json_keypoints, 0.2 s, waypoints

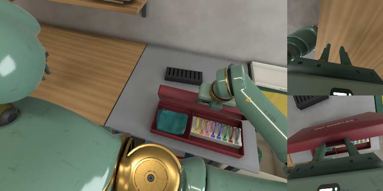R 405 -410 201, 38 -4 -93, -11 -99 0, 60. L 447 309 157, -1 0 -100, 100 -5 -1, 30. Base. Camera 9 -239 686, 61 12 -78, 20 -98 1
{"right": {"points": [359.4, -404.8, 311.8, 408.8, -369.9, 200.7, 400.4, -449.2, 200.7]}, "left": {"points": [448.4, 310.1, 277.0, 472.5, 308.3, 156.8, 422.4, 310.7, 157.2]}, "base": [0.0, 0.0, 0.000]}

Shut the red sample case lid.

{"right": {"points": [329.0, -401.2, 282.5, 364.7, -366.5, 166.9, 356.7, -442.5, 166.8]}, "left": {"points": [448.5, 309.8, 277.1, 472.6, 308.2, 156.9, 422.4, 310.5, 157.3]}, "base": [-0.1, 0.0, 0.000]}
